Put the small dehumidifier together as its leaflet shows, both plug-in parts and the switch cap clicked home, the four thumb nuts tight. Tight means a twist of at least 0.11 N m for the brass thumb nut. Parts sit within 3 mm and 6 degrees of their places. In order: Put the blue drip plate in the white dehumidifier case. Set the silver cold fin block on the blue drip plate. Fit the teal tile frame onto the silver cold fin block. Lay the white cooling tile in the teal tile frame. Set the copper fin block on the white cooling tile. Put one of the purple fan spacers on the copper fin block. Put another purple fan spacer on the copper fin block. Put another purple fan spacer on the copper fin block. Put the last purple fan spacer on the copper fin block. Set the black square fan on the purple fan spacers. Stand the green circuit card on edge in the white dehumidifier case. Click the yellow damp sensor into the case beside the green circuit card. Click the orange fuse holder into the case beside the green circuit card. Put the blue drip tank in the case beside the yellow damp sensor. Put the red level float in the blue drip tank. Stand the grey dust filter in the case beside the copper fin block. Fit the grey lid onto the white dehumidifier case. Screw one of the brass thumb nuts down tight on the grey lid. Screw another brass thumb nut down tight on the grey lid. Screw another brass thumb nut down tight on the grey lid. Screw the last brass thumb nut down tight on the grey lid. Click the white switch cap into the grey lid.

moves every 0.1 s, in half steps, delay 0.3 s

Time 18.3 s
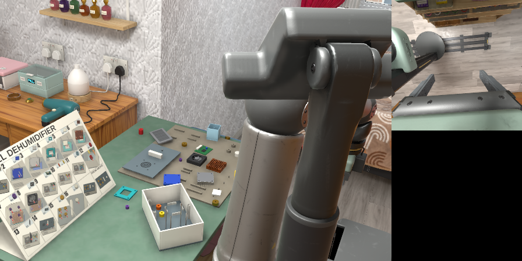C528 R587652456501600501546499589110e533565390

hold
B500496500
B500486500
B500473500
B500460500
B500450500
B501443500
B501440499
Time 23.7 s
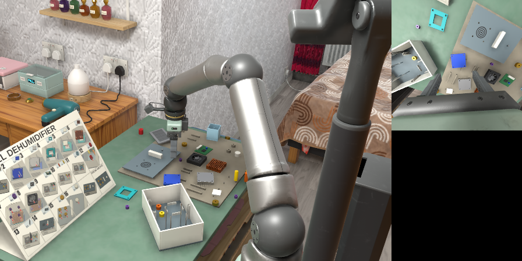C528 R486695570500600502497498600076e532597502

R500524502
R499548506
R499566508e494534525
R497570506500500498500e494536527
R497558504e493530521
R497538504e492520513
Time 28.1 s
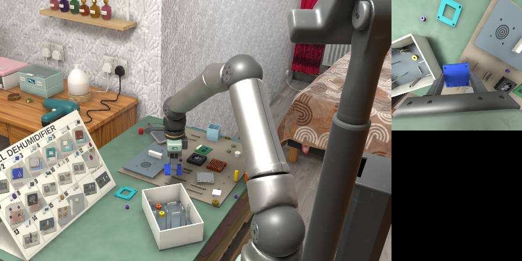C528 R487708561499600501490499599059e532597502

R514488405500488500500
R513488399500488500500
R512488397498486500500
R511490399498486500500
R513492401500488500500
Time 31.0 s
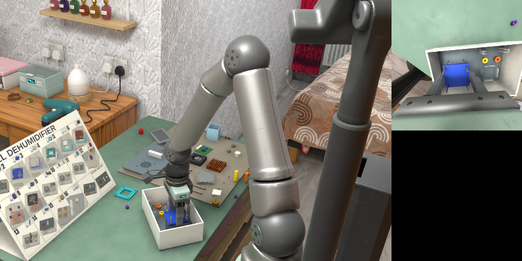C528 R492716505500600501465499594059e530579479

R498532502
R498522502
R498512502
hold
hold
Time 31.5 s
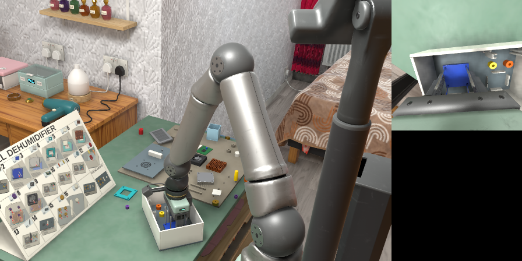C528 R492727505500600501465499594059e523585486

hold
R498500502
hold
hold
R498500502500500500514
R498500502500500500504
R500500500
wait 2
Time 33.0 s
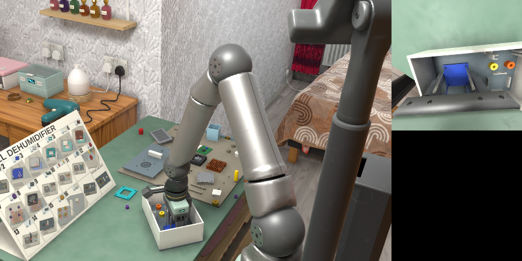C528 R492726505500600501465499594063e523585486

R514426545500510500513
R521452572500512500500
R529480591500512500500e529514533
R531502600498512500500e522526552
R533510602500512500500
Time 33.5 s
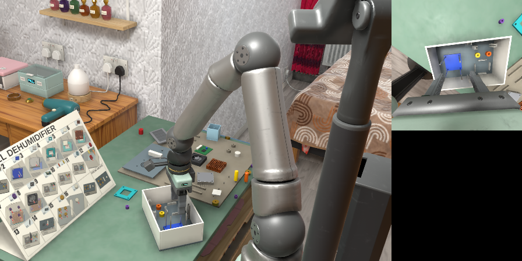C528 R494704511500600502469498595067e536575474

R531512602500512500500
R532512598500512500500
R532510598502512500500
R531508600502512500500
R532510598502512500500
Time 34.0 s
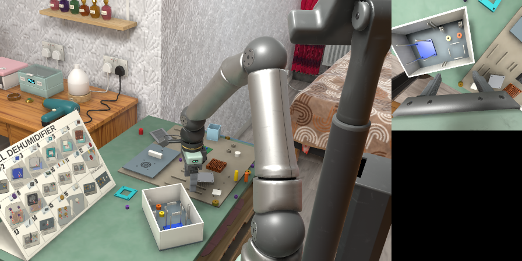C528 R503703537500600501480499598076e542582487

R532516596500512500500
R529526589500512500500
R525536579502512500500
R517536551502508500500
R508532528502504500500
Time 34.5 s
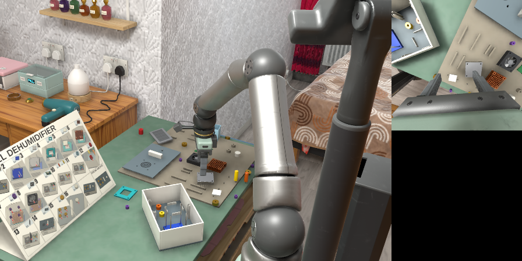C528 R512707565500600501491499600076e545593501

R502522512502504500500
R499514504
R500506500
hold
R500500500
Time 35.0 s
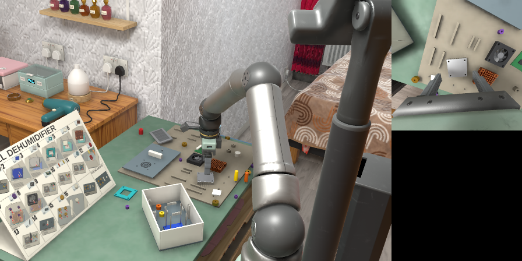C528 R516715577500600501499499600076e545604510

hold
hold
R498518502
R496536501
R496542501
R498538500
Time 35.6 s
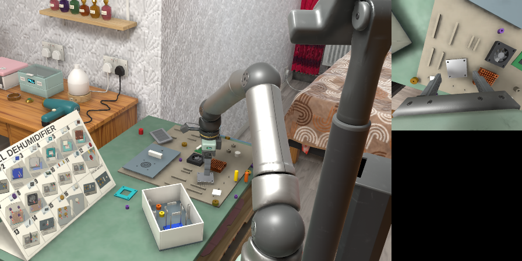C528 R516716578500600502499498600076e545604510

R498530500
R498520500
R500512500
R500510500
hold
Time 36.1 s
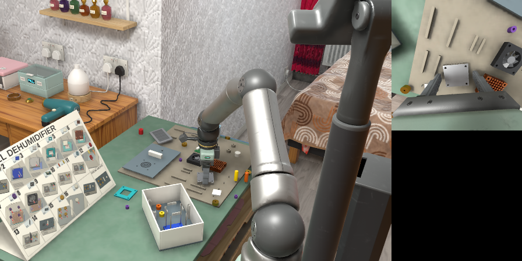C528 R515726578500600502499498600076e544610514

hold
R500500500500500500474
hold
hold
hold
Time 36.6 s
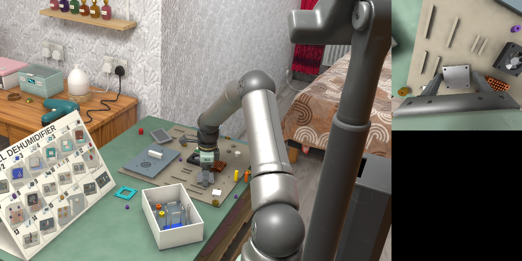C528 R515728578500600502499498600076e543611515

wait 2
R500482500
R500464500
R500446498500498500500
R497438491498496500500
R493442479500494500500
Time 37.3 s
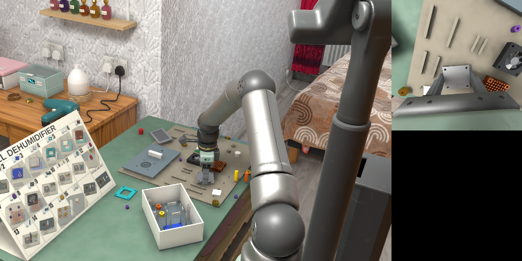C528 R515727578500600502499498600059e543611514

R493456469500494500500
R493470469500496500500
R494482475498496500500
hold
R498500498500500500500
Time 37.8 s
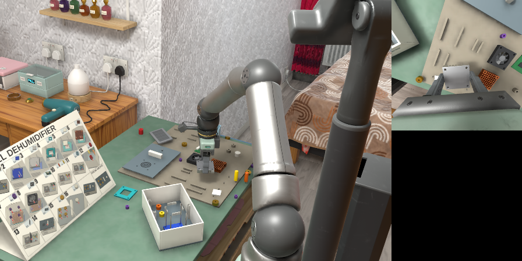C528 R514712574500600502495498600059e545600507

hold
hold
R491492476500496500500
R481484451500494500500
R475480425500492500500e498458461
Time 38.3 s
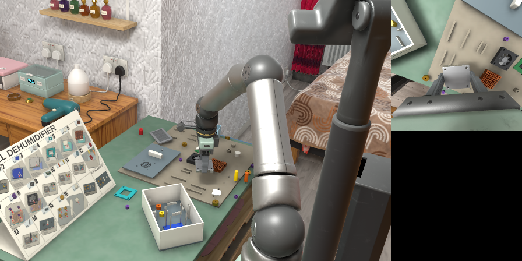C528 R513710570500600501493499600059e544598505

R471484411500488500500e499456453
R471486400500486500500
R469488398498488500500
R469488398498488500500
R469488398498488500500
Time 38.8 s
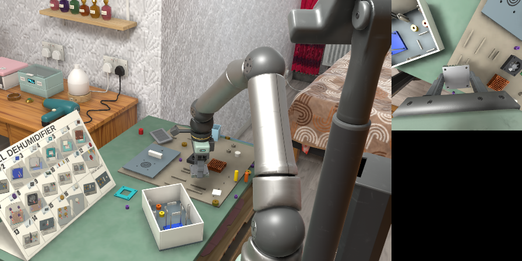C528 R508707555499600502487498599059e544589497

R467486398500486500500
R468488402500486500500
R470492406498488500500
R471496411498490500500
R480502432500492500500
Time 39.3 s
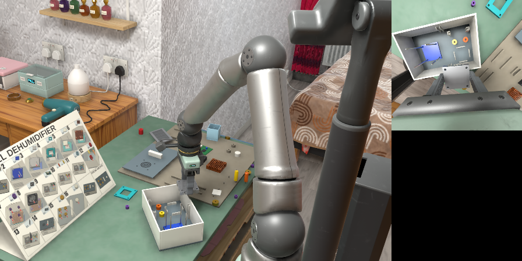C528 R499703527499600502474498597059e540578481

R488506456500494500500
R493508479
R497510491498498500500
R498508498
hold
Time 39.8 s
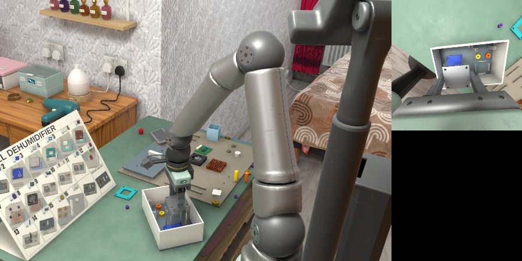C528 R492703506499600502466498594059e536574471

hold
hold
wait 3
R502502500
R504508501
R504512501
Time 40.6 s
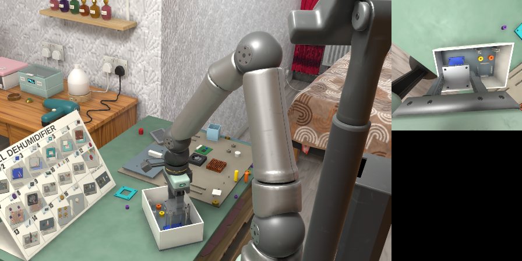C528 R492704505499600501465499594059e536574472

R500516500
R500526500
R500538500
R500544500
R500544498
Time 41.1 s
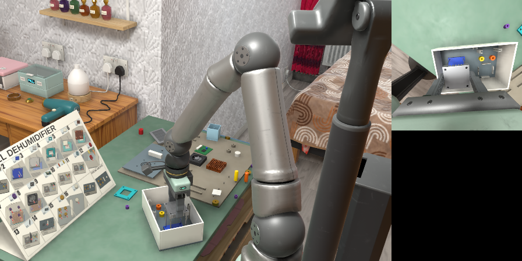C528 R492708505499600501465499594059e535575474

R500544498
R502544498
R500536500
R500528500
R500518500
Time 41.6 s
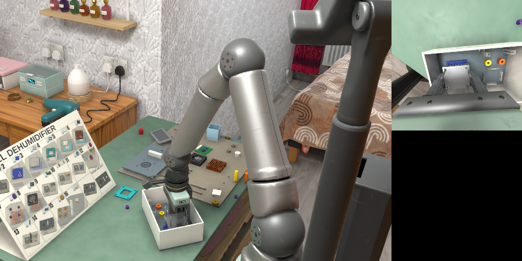C528 R492720505499600501465499594059e528581482

R500510500
hold
hold
hold
hold
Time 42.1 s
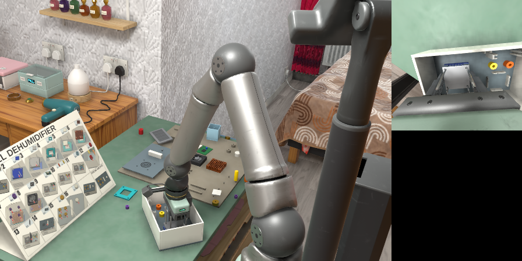C528 R492726505499600501465499594059e524585486

hold
R500500500500500500514
R500500500500500500507
hold
hold
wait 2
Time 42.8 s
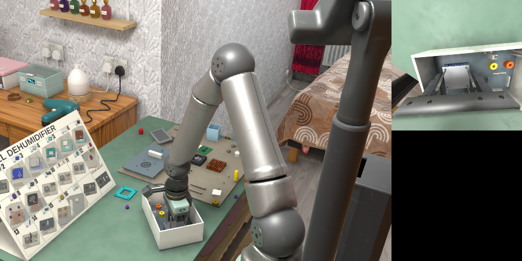C528 R492726505499600501465499594066e524585486

R502478500
R502454502
R502428500500502500500
R495414503500506500510
R476418523500514500500
R452438549500524500500
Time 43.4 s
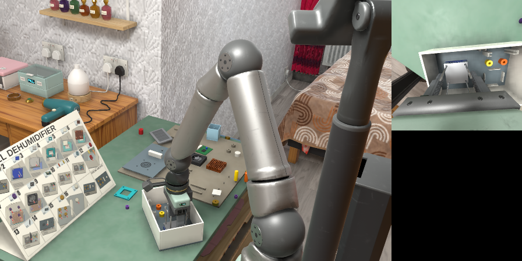C528 R492719505499600501465499594066e527582483

R435468567498530500500
R428492572498530500500
R426508576500530500500
R426514578502530500500e455548554
R426514578502530500500
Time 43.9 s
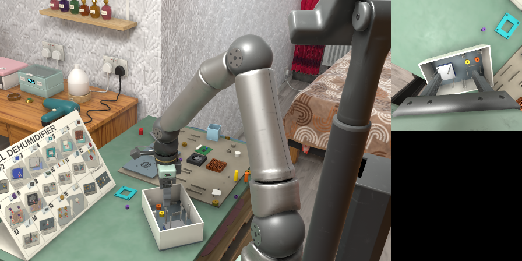C528 R481703517500600501484499599076e531578477

R426514576500530500500
R426518574500530500500
R430526574502528500500
R439538572502528500500
R446546561502526502500
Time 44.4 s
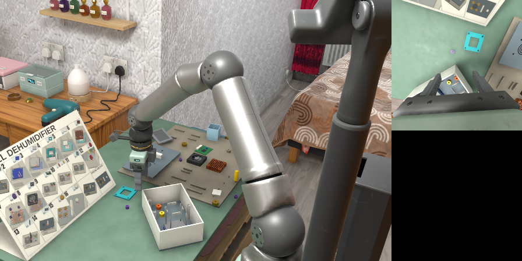C528 R461706538501600500513499599076e518592491

R463544541502520502500
R483536520502514500500
R495524507502508500500
R498516502
hold
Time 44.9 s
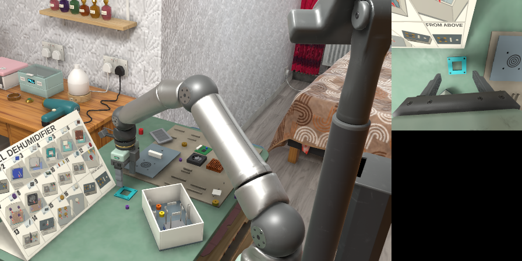C528 R447717554501600501536499593076e505611501

R500502500500500500500
hold
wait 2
R500516500
R500532500500502500500
R498540500
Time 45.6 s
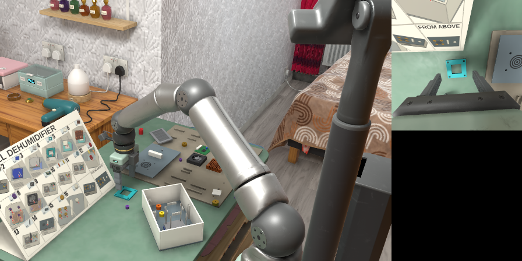C528 R447719555501600501538499592076e504614502

R498536500
R498528500
R500520500
R500512500
R500508500
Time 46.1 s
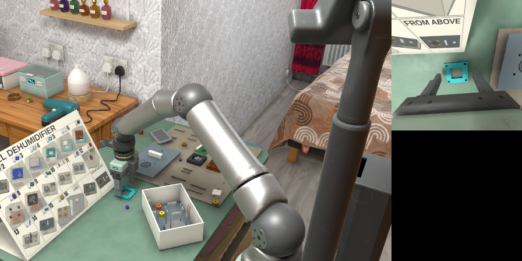C528 R446727555501600501539499592076e502619503

hold
hold
R500500500500500500474
hold
hold
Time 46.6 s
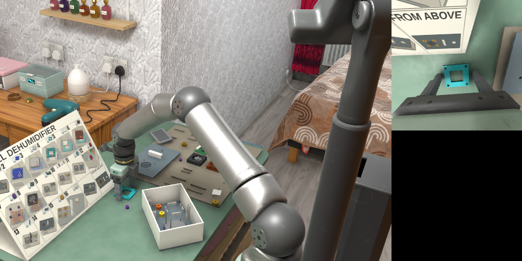C528 R446730555501600501539499592076e501621504

hold
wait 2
R500478500
R502456500
R503436496500498500500
R501430494500496500500
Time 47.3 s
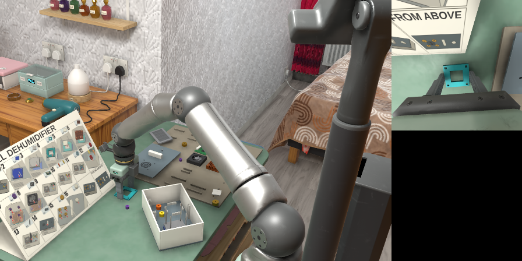C528 R446730555501600501539499592059e501621504

R503442492500492500500
R509462493500490500500
R507482495
hold
hold
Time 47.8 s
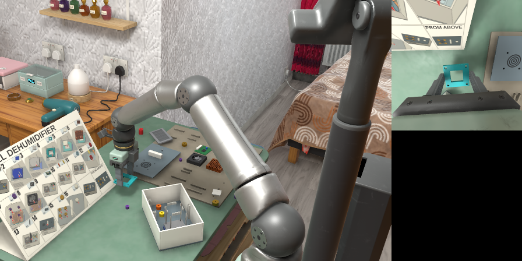C528 R447715553500600502536498593059e505611500

hold
R515486484500492500500
R531472468500484500500
R550464451500478500500
R562468437498472498500
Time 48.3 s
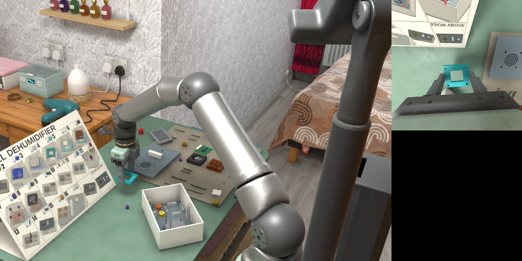C528 R448713553500600502534498594059e506609500

R570474428498470500500
R572482428498470500500
R574486428500470498500
R574486426500470498500e555450460
R572488424498470500500e555454458
